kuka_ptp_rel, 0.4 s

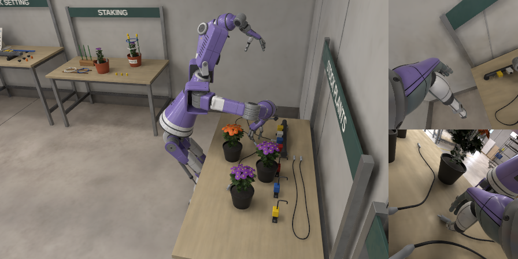R joints 111 27 -109 87 -71 97 42, 419 -143 48, 4 -5 -100, -95 -31 -2, 27, tips 15 26 124, 24 68 125, 6 68 125, -10 40 66. L joints 21 137 41 100 123 -76 37, 431 222 526, 0 0 -100, -100 0 0, 96, tips 15 12 123, 21 -106 124, 4 -106 125, -13 -107 122. Torso joints 437. Base. Camera 134 -1840 1231, -6 84 -54, 100 4 -5

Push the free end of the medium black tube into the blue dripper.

R: PTP_REL {A1 -3.17, A2 -1.57, A3 -0.93, A4 -3.43, A5 -1.96, A6 -1.91, A7 -1.68}
R: GRIP(26.9)
